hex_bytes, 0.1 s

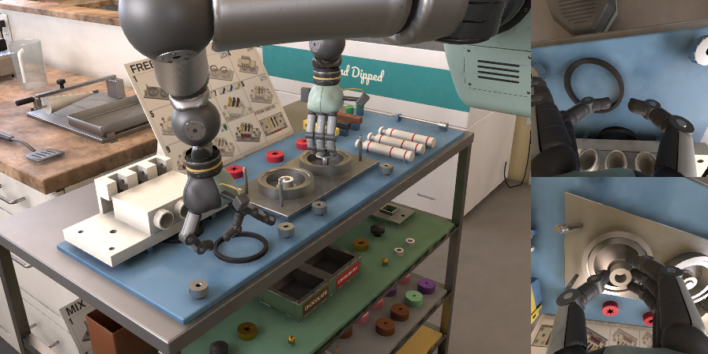R 118 491 1235, -2 100 -4, -36 -4 -93, 27, tips 0 -22 145, 23 18 146, 0 23 147, -23 18 146. L -102 527 877, 8 100 6, -78 10 -62, 21, tips 0 21 129, 23 -101 131, 0 -18 131, -23 -102 130. Base. Camera 566, -2 42 91, 100 4 0

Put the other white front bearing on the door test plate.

7FC7F285A800800800E708008168008007F0801800800800800800800800800800800800800D49800800800800800800800800800800800800800800800
